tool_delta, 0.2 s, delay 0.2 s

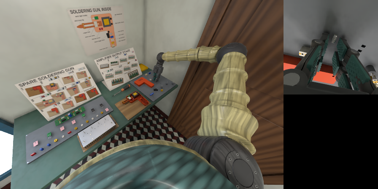R 145 621 793, -14 98 -15, 71 -1 -71, 20. Base. Head -27 47. Camera 1454, 0 73 68, 100 0 0

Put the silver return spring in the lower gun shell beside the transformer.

R500500500500500500487 B500500500 E501500
